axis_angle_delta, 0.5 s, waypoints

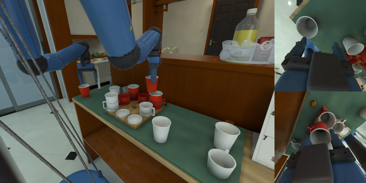R 547 -53 193, 0 0 -100, -71 -71 0, 64. L 370 355 138, 0 0 -100, 71 -70 1, 92. Base. Camera -3 -444 393, 68 63 -38, 67 -74 -2

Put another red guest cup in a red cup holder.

right position: 0.0 0.0 0.0; gripper: 6.2
left position: 0.0 0.0 0.0
base: 0.0 0.0 0.0
